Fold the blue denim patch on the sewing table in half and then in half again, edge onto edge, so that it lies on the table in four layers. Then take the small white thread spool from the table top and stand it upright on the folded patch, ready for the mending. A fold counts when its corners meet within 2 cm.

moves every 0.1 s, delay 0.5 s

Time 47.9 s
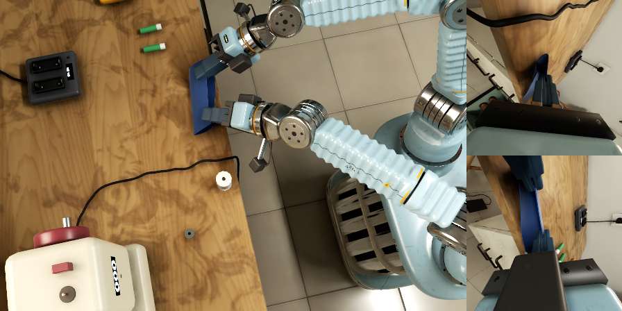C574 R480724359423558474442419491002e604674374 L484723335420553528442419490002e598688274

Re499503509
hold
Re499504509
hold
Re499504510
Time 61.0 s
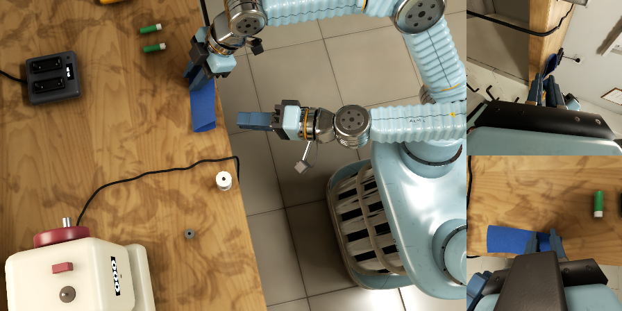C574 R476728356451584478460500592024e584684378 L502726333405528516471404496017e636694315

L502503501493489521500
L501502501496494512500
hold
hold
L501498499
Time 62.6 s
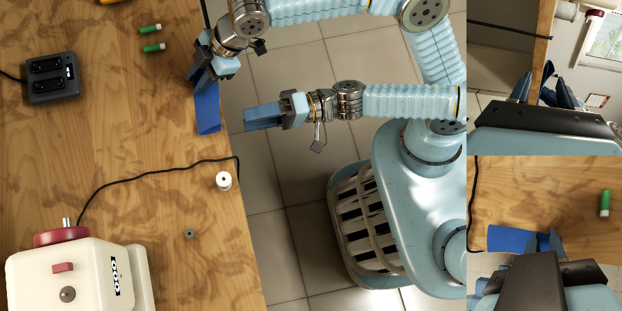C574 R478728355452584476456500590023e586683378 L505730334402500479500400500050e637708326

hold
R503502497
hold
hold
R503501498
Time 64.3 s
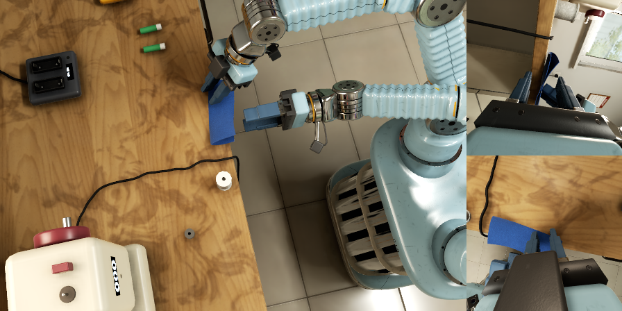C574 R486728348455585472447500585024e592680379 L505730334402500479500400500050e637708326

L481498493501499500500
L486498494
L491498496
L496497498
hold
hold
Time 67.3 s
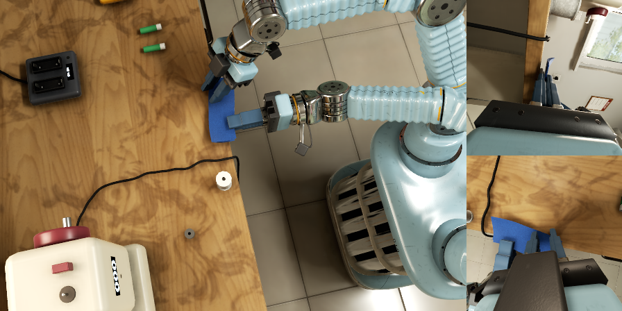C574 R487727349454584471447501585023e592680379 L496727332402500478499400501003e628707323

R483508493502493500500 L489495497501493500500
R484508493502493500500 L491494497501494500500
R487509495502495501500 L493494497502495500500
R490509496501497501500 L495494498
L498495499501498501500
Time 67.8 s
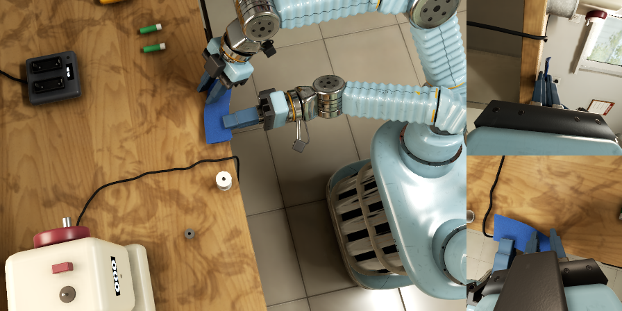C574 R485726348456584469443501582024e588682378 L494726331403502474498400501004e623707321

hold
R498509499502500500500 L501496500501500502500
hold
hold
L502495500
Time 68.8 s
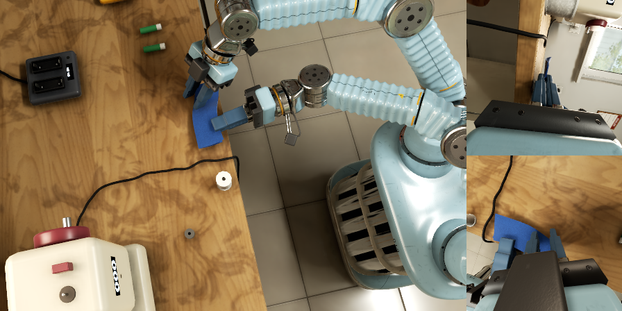C574 R477726345460584464434501575024e579687377 L488726330407506463494400500004e614708317

R500492516500496503500
R499496519500496502500
R500498516
R500499511
hold
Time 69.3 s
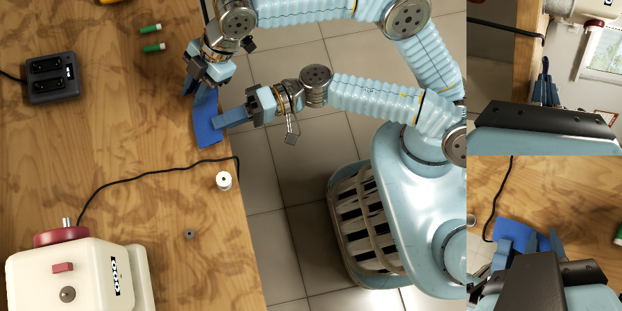C574 R477724346460585465433500574024e578688376 L489725330407504464496400499003e615708318

hold
hold
hold
hold
L500497501487500498500
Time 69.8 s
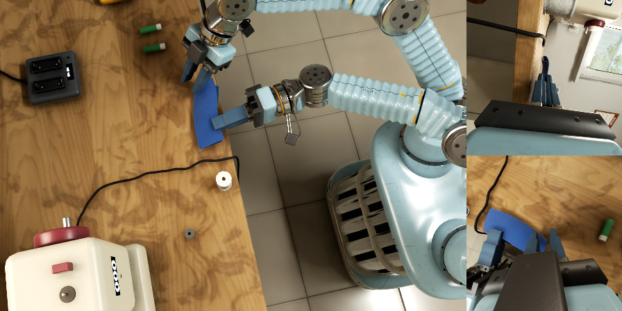C574 R476723353460584463430498571024e578689379 L489725330407505464495400499003e615708318

L500496503472501495500
L499495504459502492500
L499494505454502491500
L499494507451502491500
L499494509451502491500
L499495509455502491500
L499495507463502492500
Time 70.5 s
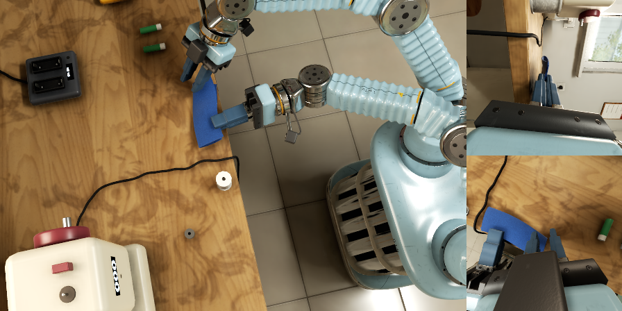C574 R476723353460584463430498571024e578689379 L488725331407500464492402520003e615709318

L500497504477501495500
hold
L501499500498500500500
hold
hold
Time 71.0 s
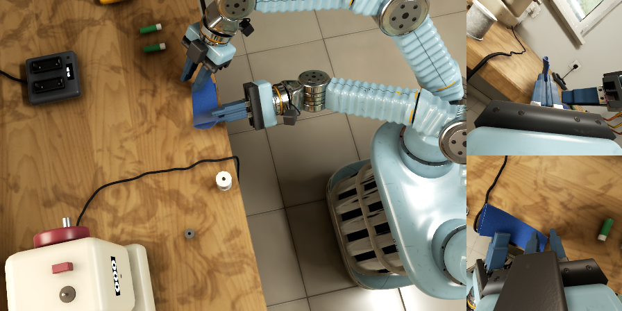C574 R476723353460584463430498571024e578689379 L487723334405489470483440578004e615711320

hold
R502499500499499500500
R503501501
R504503502499498500500
R504503502
R504503502499498499500
R504503502
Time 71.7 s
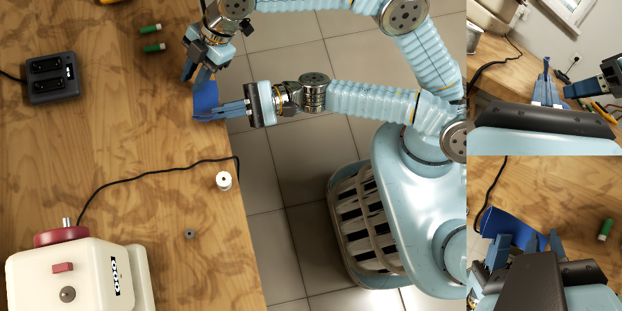C574 R476723353460584463430498571024e578689379 L487722335404487474481457589003e616712321

R503504501
R502504500
R501503499
R501503499
R501503499
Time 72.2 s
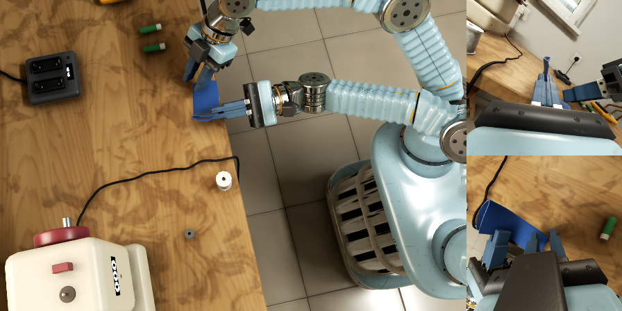C574 R477725354461583461428499570024e579689381 L487722335404487474481457589003e616712321

R501503500
R501498499 L501496499
hold
hold
hold
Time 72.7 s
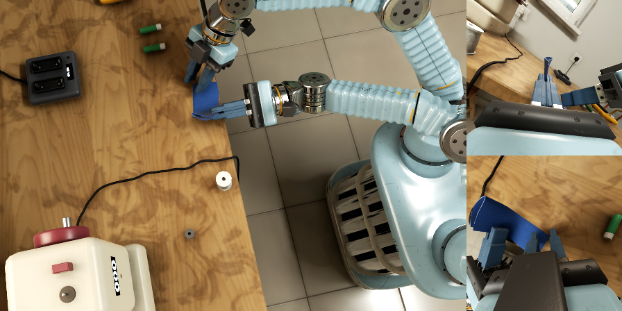C574 R478727354462583460428500569024e580689381 L487722335404487474481457589003e616712321

hold
hold
hold
R500499500
hold
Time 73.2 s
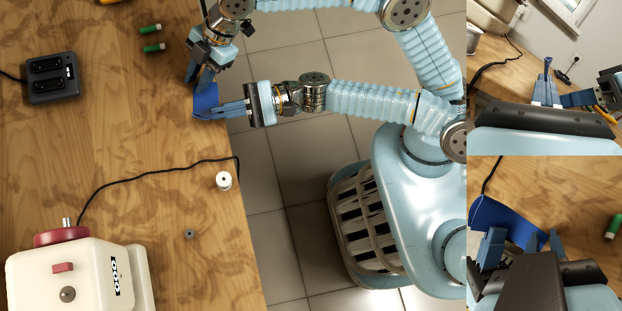C574 R478728354462583460428500569024e580689381 L487722335404487474481457589003e616711320

R499500500
R498500499
R495500498
R493500497
R492500497
R494500498
R496500499
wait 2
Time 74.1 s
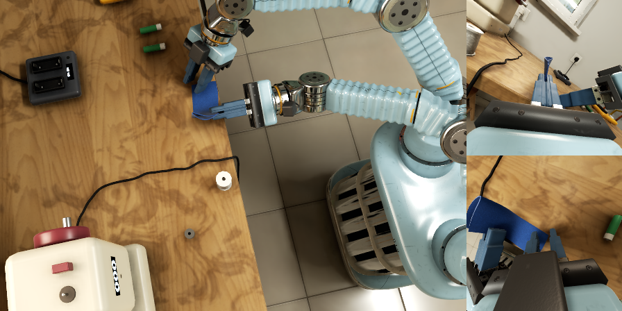C574 R477728354462583460428500569024e579689381 L487721335404487474481457588003e616711320

hold
L501499502489500498500
L500499505478500495500
L500499507468500493500
L499498508464500492500
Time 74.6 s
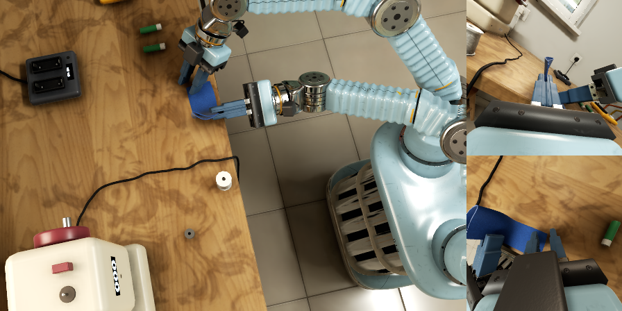C574 R474728354462583460428501569024e576691380 L487721335404487474481457588003e616711320

R500499500 L499499509462501491500
R500496500 L499501509462501491500
R500491502 L499501508464501491500
R499486506500499501500 L500502508465501491500
R499483514 L500502508466501490500
R498483521499499502500 L500501508466501490500
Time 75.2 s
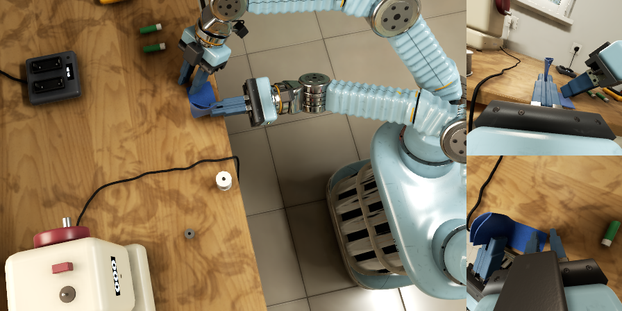C574 R474728354462583460428501569024e576691380 L487721338404485478479491597003e616712321

R498484525499499502500 L499501508464501490500
R499487525498498502500 L499501507463501490500
R500490520499498502500 L499503506462501490500
R501493516499499502500 L499503506461501489500
R501495507 L500504505463501489500
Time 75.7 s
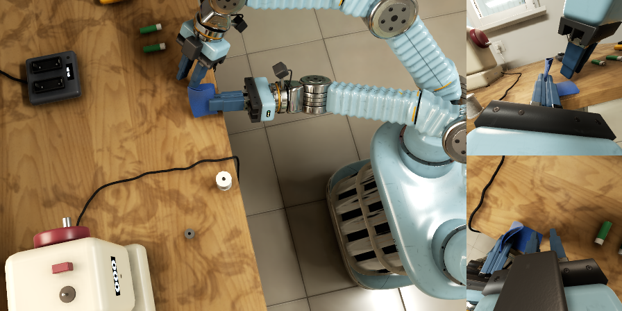C574 R474724356462583459427500568024e574692380 L486722342401488488483549586003e617710320

L500504504466502490500
L500504503472502492500
L500505501479501493500
hold
L501504498495500497500
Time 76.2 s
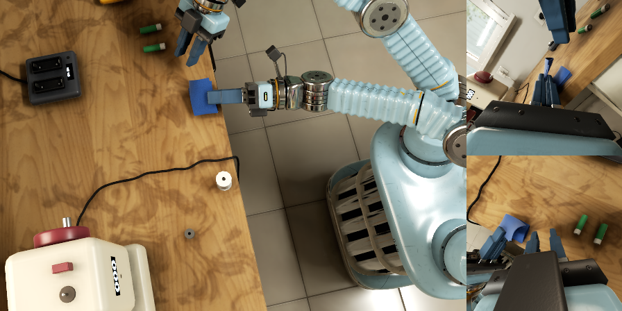C574 R473719367461581457425499567024e572696382 L485724346400498493495591542003e615707317

L501504498
hold
hold
R504497485500496500488 L501502498
R506496470500492500500 L501501498
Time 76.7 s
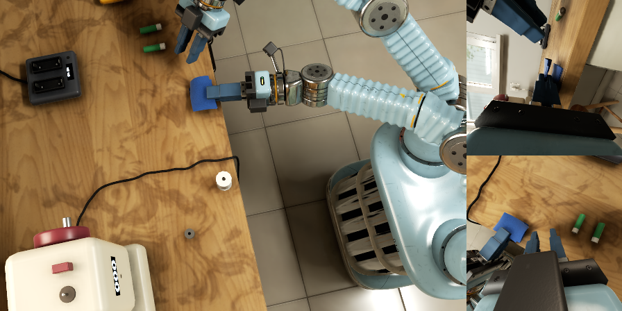C574 R473719367460581457426499567024e572696383 L485724348400506494506600503003e613704314

R509495459500489500500 L501500497
R509497460500488500500 L501499497
R508500467500487499500 L501499496
R507502475500487499500 L501499496
R505503486499489500500
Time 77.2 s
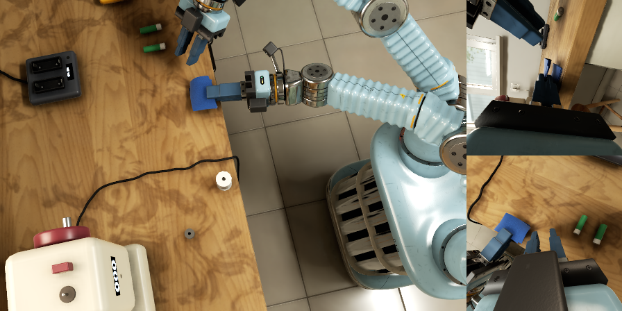C574 R474719365462581456424499565015e572696382 L485724348400507494506600501003e613704313

R504503492499492500500
hold
R501500498500498500500
hold
hold
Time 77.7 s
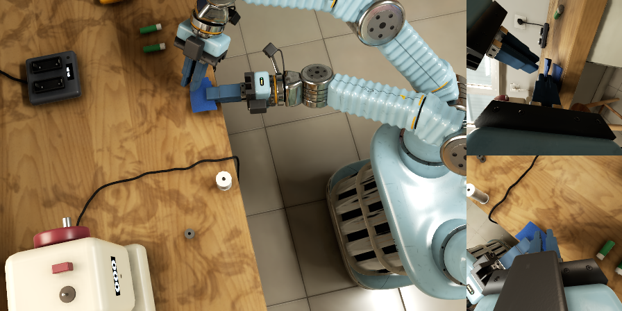C574 R476719350471581450414500550012e569696378 L485724347400507494507600501003e613703313

hold
R501500499500500500488 L501500499500500500510
R500502499 L501499499
R500504499
R501505499
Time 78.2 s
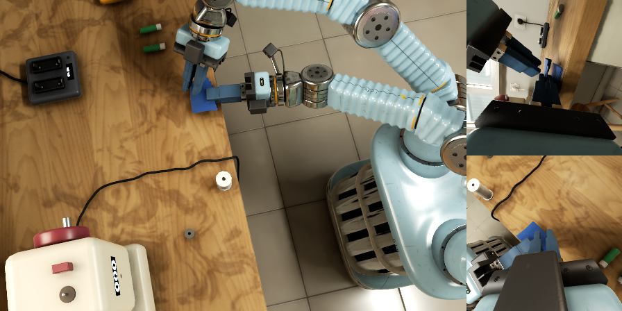C574 R477720348475581447410500543012e568698377 L485724347400507494507600502003e613703313

hold
hold
R501499500
hold
hold
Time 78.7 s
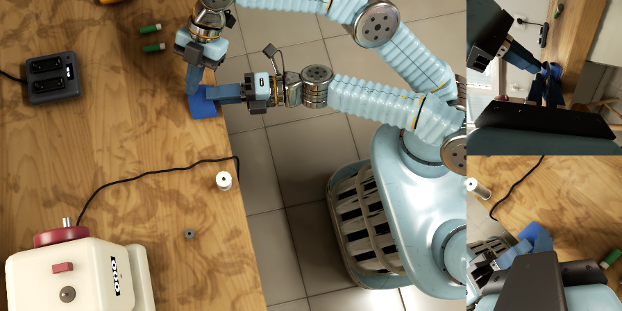C574 R476722348475581447410500543000e568698378 L485725347400507494507600501013e613703313

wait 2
R501500499
R501503499
R501505499
R501505500
R501504500
R501505500
R501505499
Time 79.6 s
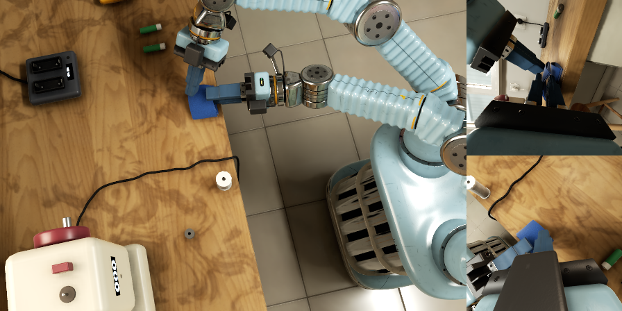C574 R477723348475581447410500543000e568697378 L485725347400507494507600501013e613703313

R501505499
R501498499 L501498499
L501498499500500500497
L501499499500500500493
L501498499500500500505
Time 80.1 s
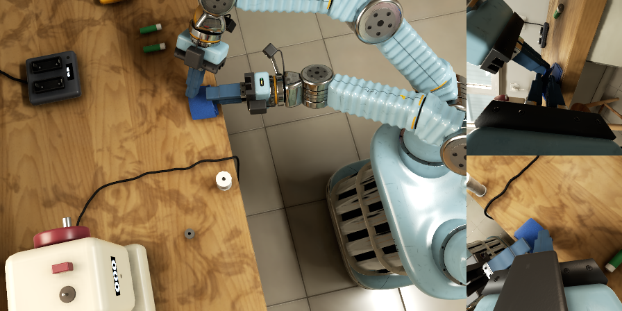C574 R476726348475581447410500543000e569697380 L485725347400507494507600501013e613703313

L501496499500500501507
hold
hold
L501498500
R501499499
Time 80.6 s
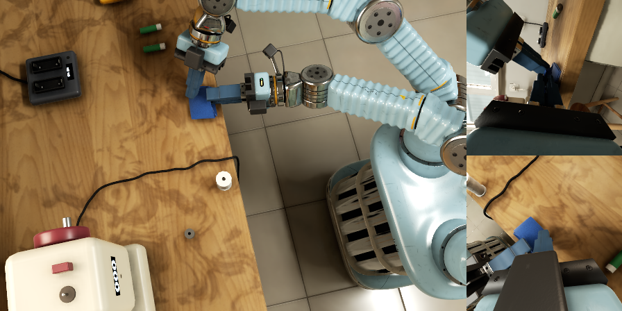C574 R476726348474581447410500543000e569697380 L485725347400508494508600501008e613703313

R501500499
R501501499
hold
hold
R501501499 L506498499
L511498500
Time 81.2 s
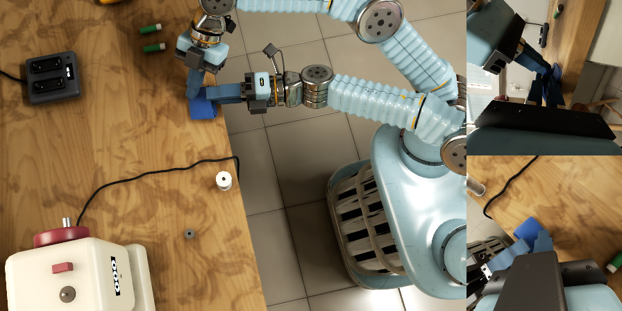C574 R476726348475581447410500543000e569697380 L485725347400507494507600501013e613703313

L518498501
L520498500
R501502500501500500500 L518493497500500499500
L513488492500500498487
L505483485500500498500
L498482481500500497500
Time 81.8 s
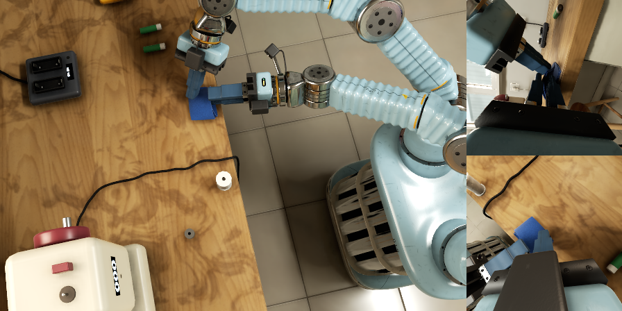C574 R477726348474581447410500543000e570697380 L487725347400507494507600501013e614703313

L487484479500500496500
L479488481500500496500
L472495485500500497500
L472498488
L477501492
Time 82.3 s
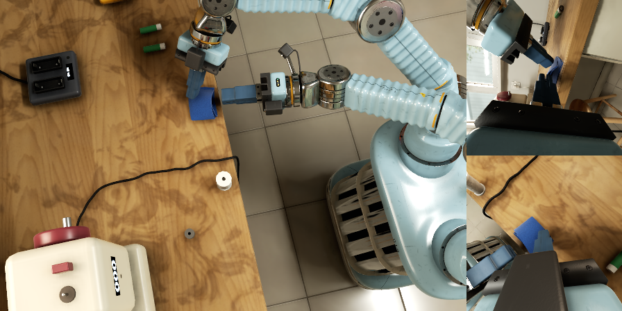C574 R477726348474581447410500543000e570697380 L493721345401509495509600501000e621697311

L484502495
L492502498
hold
hold
hold
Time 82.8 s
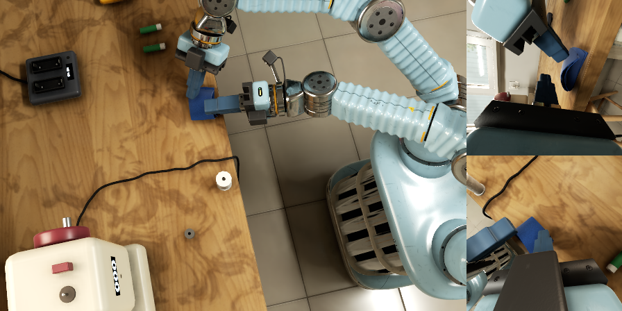C574 R477726348474581447410500544000e570697380 L484717337401514494514599501000e612695304

hold
L501499499
L501502499
L501504500
L501505500
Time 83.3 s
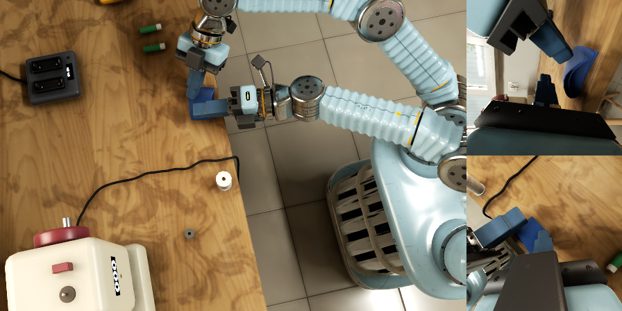C574 R477726348474581447410500543000e570697380 L478719336401514494514599501000e608698304

L501505499
L501506499
L501506499
L501505500
L501505500
L501505500
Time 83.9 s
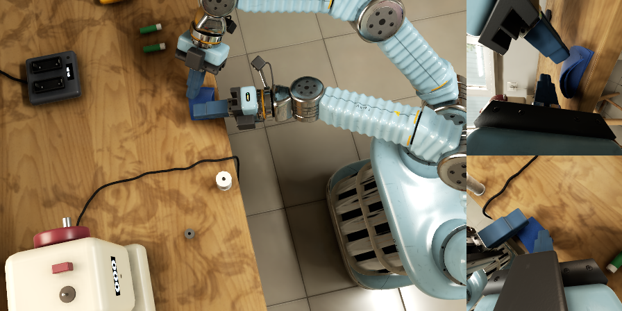C574 R477726348474581447410500543000e570697380 L478721336401514494514599501000e608698305

L501505499
L501505499
L501504499
L501503500
hold
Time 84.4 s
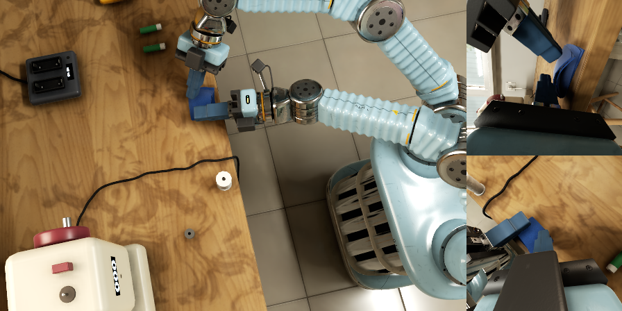C574 R477726348474581447410500543000e570697380 L478724336401514494514599501000e608700306

L501499499500500500500
hold
L501499500
hold
hold
hold
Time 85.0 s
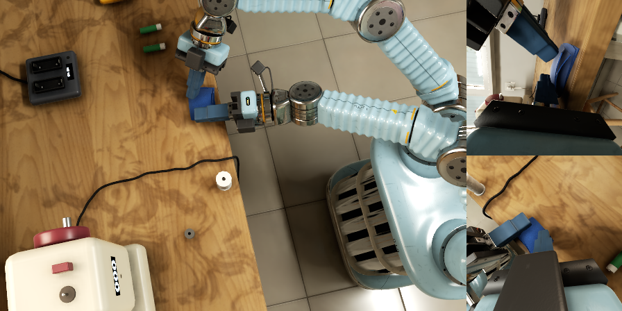C574 R477726348474581447410500543000e570697380 L479725336401513494513599502000e608700307

hold
L501501500
L501503500
L501504500
L501505500
hold
L501505500
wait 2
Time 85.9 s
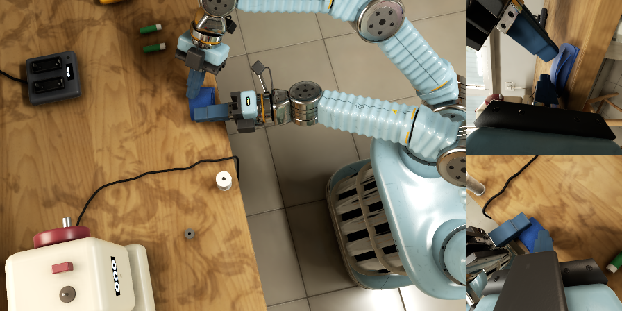C574 R477726348474581447410500543000e570697380 L479725336401513494513599501000e608700307

R501497499
R501494499
R502491499
R503489498500499500500
R506489497500497500500
R507491496500495500500
hold
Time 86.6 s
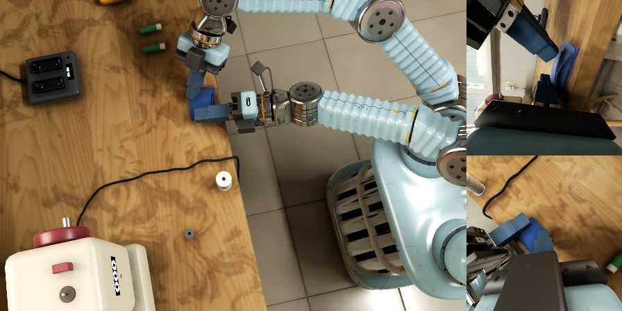C574 R477726348474581447410500543000e570697380 L479725336401513494513599502000e609701308

hold
hold
hold
hold
hold
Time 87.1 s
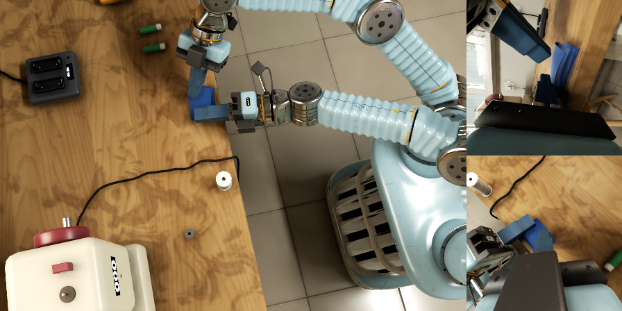C574 R478723347476581446409500541000e569697379 L479725336401513494513599502000e609701308

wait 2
L501498500
L501496500
L502489499
L505481497501500499500
L510473490512499496500
L515470483524497493540
L521472474535495490540
L526476469539494488540
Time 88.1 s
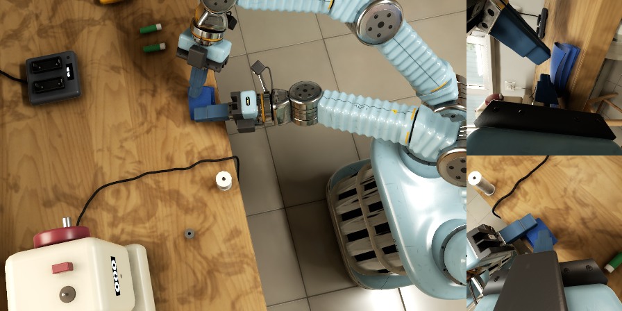C574 R478723347477581446408500539000e569697378 L478725336401513494513599502000e608700307

L530482462541494487540
L532488459542494487536
L531495455543494487500
L529501455543494487500
L524506455543494487500
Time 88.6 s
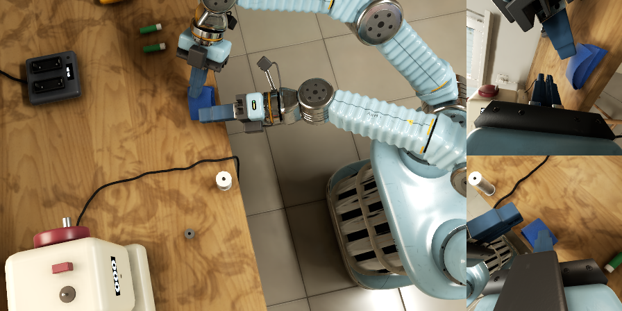C574 R479722347477581446408500539000e569697378 L482716332402521495519596521005e611690296

L520510459541495488500
L513510466534496490500
L507508477525497492500
L502504488513498495500
L501501495
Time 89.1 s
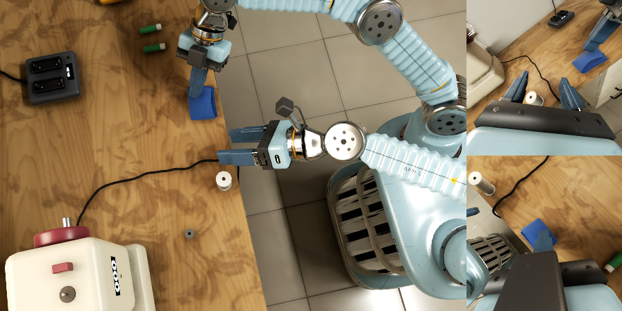C574 R479722347477581446408500539000e569697378 L496710312410542509532550580062e621674271

hold
L502499499500500500500
hold
R501497500 L499501500
R501495500 L494506501
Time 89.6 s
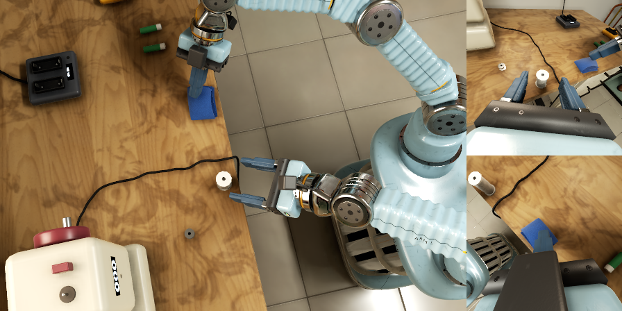C574 R478723347477581446408500539000e569697379 L501714298415547526530501595062e624672251

R501494500 L490512502
R502493500 L487514503501500500500
R502493500 L485514504
R502493501 L484513504
R502495501 L486512504
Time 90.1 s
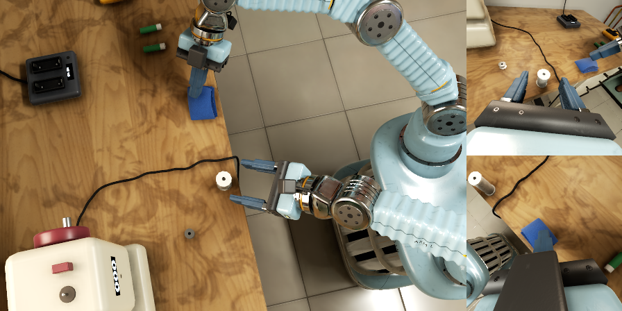C574 R479722347477581446408500539000e569697379 L501715298416547526530501596062e623672251

L490508503
R501497500 L495504501
L498501500
hold
hold
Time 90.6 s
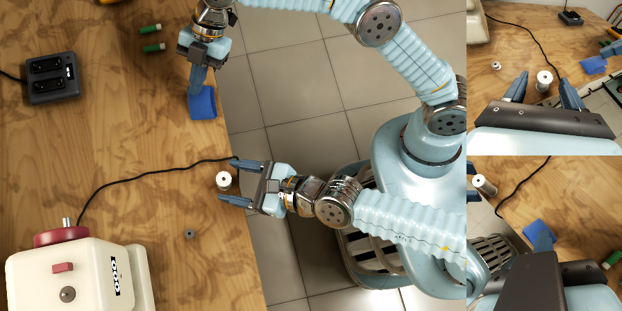C574 R479720347477581446408500539000e568697378 L495721300416547526530500596062e617674255

L501498499500500500497
hold
L501498499500500500497
hold
L501498500500500500497
